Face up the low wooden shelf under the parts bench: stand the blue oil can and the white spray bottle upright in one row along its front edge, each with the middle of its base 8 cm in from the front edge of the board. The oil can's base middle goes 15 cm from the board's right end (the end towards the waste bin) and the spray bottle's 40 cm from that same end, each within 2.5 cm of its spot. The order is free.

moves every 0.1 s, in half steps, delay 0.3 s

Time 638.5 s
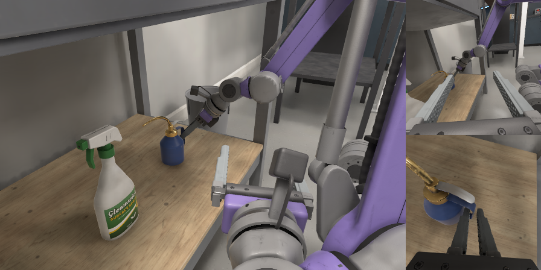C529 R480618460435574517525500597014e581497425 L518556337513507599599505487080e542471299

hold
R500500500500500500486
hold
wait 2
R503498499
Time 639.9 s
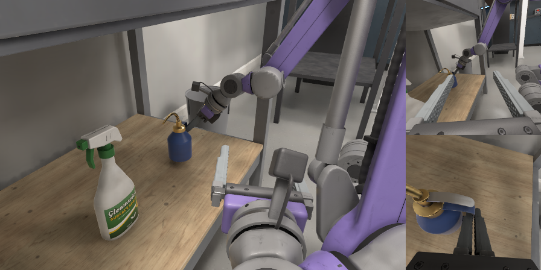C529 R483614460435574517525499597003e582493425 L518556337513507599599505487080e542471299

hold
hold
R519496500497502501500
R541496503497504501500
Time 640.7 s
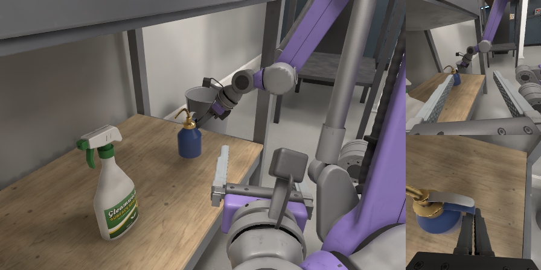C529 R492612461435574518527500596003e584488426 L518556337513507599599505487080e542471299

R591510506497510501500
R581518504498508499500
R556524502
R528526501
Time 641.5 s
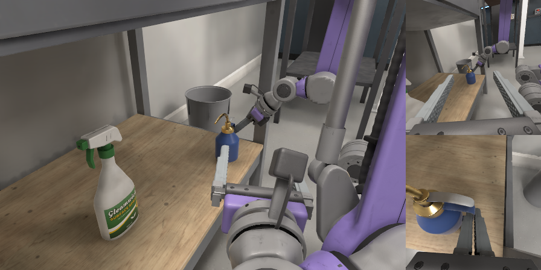C529 R523618462438575525538501593003e587485432 L518556337513507599599505487080e542471299

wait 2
R500500500500500500514
R500500500500500500512
hold
R500500500500500500500
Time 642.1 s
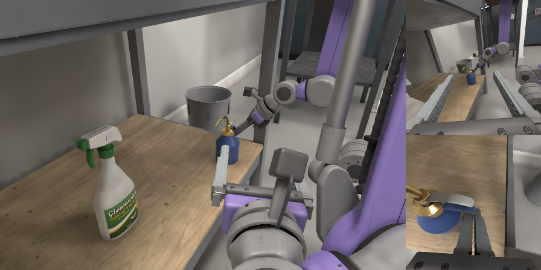C529 R523619462438575525538501593003e587488432 L518556337513507599599505487080e542471299

R504494498
R512484496
R520476491
R526470488
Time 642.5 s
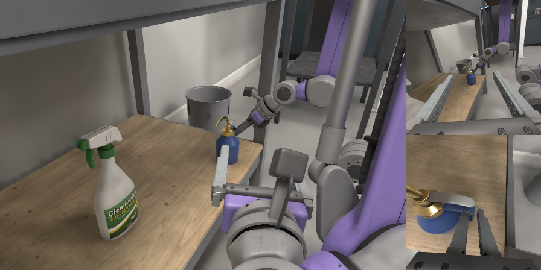C529 R523619462438575525538500593015e587488432 L518556337513507599599505487080e542471299

R535460487499500497500
R547448483497500491500
R552444479494500487500
R552444479494500487500
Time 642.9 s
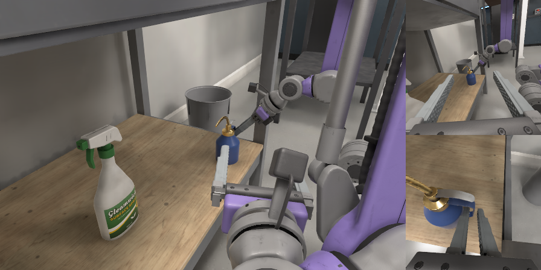C529 R527615460438574525538500593015e588483431 L518556337513507599599505487080e542471299

R542454482496500488500
R529468488497500491500
R516482494
R507492497498500499500
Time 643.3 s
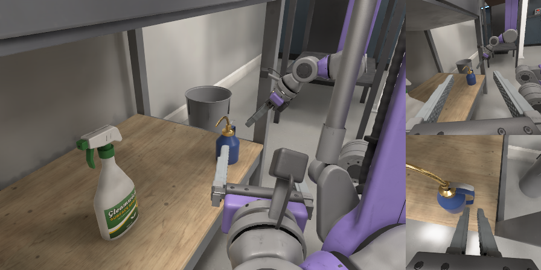C529 R538603456444580522538500593015e594467429 L518556337513507599599505487080e542471299

hold
hold
R491488492502498501540
R478476479502494504540
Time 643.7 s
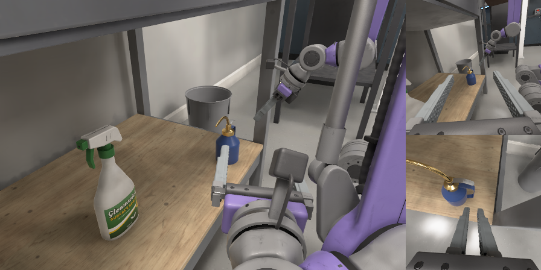C529 R542598454448583521538501593015e598461427 L518556337513507599599505487080e542471299

R463462462505492508540
R451450450505490510540
R443446440506486513540
R438448437506484513532
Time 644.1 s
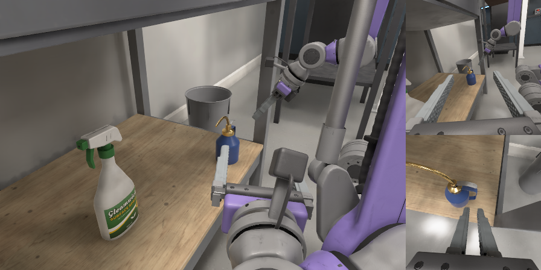C529 R540595452447582520536500593019e598459425 L518556337513507599599505487080e542471299

R433454433503484514500
R429460433503484514500
R427468432503484514500
R426474431503486514500
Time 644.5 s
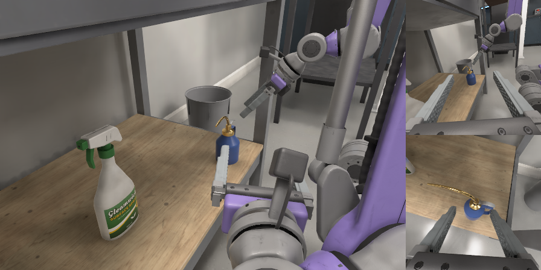C529 R528584440438576518527499596077e600452417 L518556337513507599599505487080e542471299

R423480431501486513500
R422486433501486510500
R422492433501486510500
R422496433501486510500
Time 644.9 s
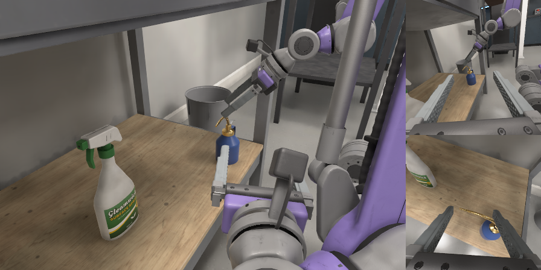C529 R512576424429569512516499599080e599450410 L518556337513507599599505487080e542471299

R422500433499486509500
R423502431498486506500
R424504430498488506500
R426506431498488506500
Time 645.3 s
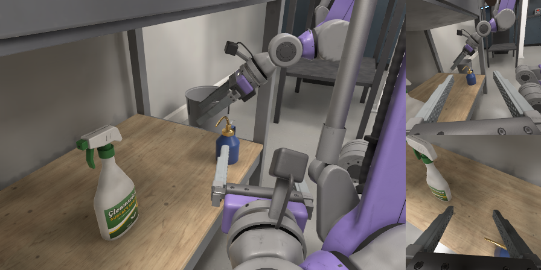C529 R494574410423564505505499600080e594455405 L518556337513507599599505487080e542471299

R427508429500488504500
R428510427500488504500
R433510431500490504500
R441508436500492504500
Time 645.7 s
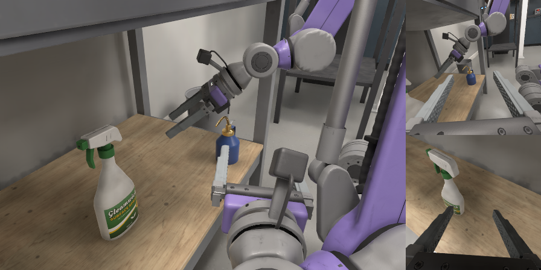C529 R477575394421561497496499600080e588462400 L518556337513507599599505487080e542471299

R457506449498492503500
R473504468499494502500
R486502484
hold
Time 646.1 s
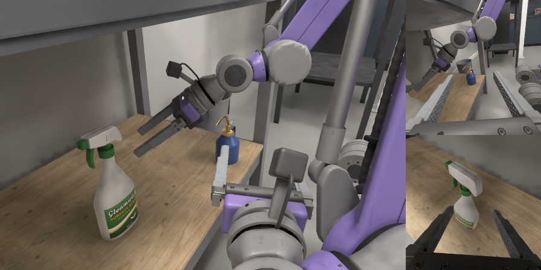C529 R462577379419558491488499599080e582471394 L518556337513507599599505487080e542471299

hold
hold
hold
R488508500
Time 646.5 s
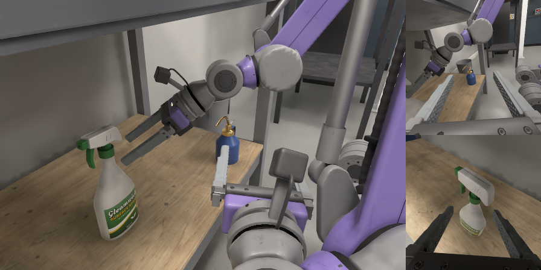C529 R458578374419558488485500599080e581474393 L518556337513507599599505487080e542471299

R474516500499502502500
R465522499
R462524497
R464524496
R470522495
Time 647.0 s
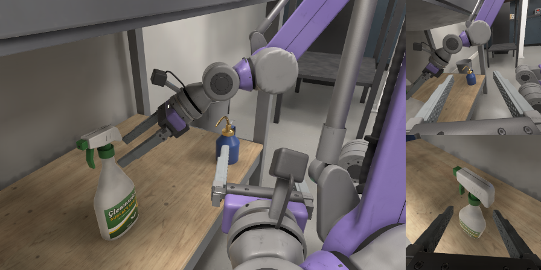C529 R455580374419557489486500599080e579477392 L518556337513507599599505487080e542471299

R476518497
R481514497
R488508500
R496502500
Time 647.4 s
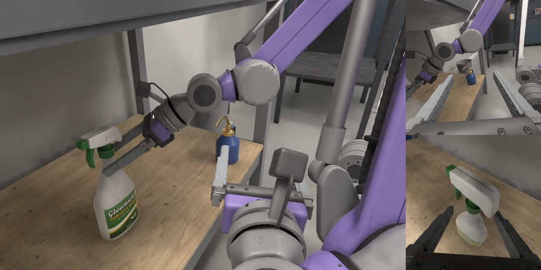C529 R448585374419557489486500599080e576486391 L518556337513507599599505487080e542471299

hold
hold
R500500500500500500460
R500500500500500500460
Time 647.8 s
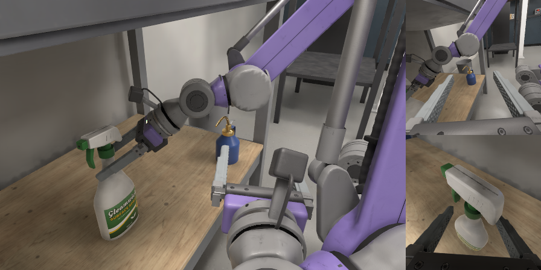C529 R445587373419557489486500599080e575490391 L518556337513507599599505487080e542471299

R500500500500500500460
R500500500500500500460
R500500500500500500460
R500500500500500500460
R500500500500500500466
hold
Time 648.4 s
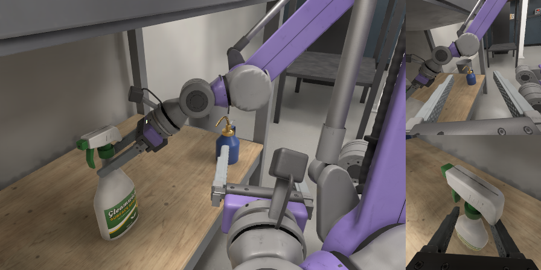C529 R445587373419557489486500599049e575490391 L518556337513507599599505487080e542471299

R500494500
R502484501
R509470504
R521462509
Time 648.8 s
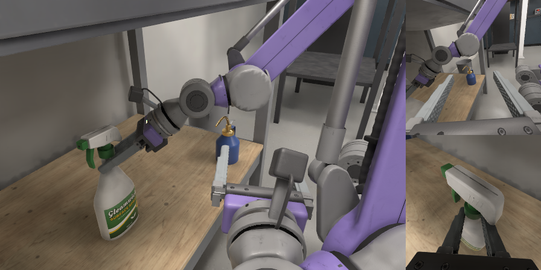C529 R445587373419557489486500599030e575490391 L518556337513507599599505487080e542471299

R527464510
R524476511
R517488506
hold
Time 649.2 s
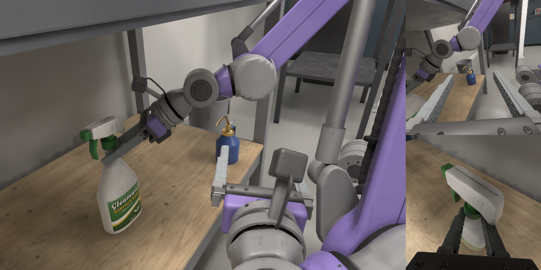C529 R448581375419558489486500599030e577484392 L518556337513507599599505487080e542471299

hold
hold
R519494507
R539492518
R563492528
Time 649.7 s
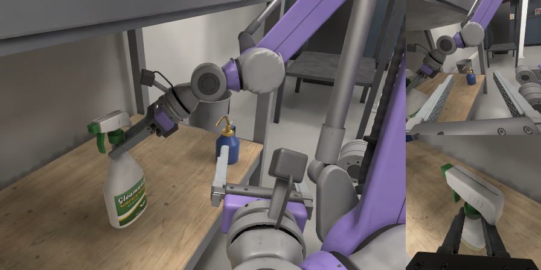C529 R451580376419557489486500599030e578480393 L518556337513507599599505487080e542471299

R579496536
R588498540
R588500540
R585508538
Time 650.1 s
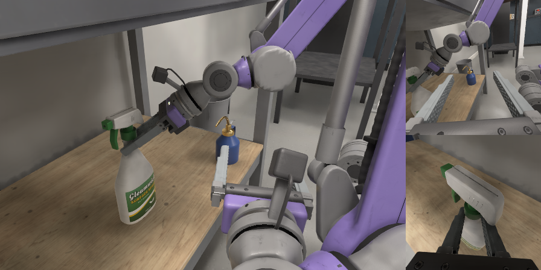C529 R459579379419557489486500599030e581474395 L518556337513507599599505487080e542471299

R577516535
R553522525
R527524513
R511522505
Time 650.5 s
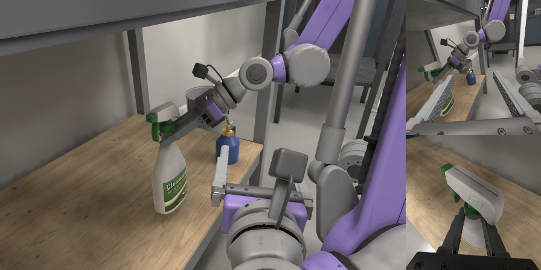C529 R478580388419557489486500599030e585467400 L518556337513507599599505487080e542471299

R503514502
R502506501
hold
hold
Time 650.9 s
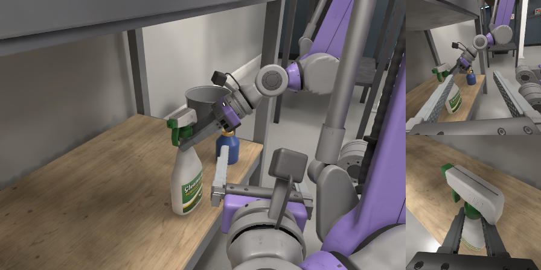C529 R485585391419557489486500599030e584469402 L518556337513507599599505487080e542471299

R500500500500500500540
R500500500500500500540
R500500500500500500540
R500500500500500500533
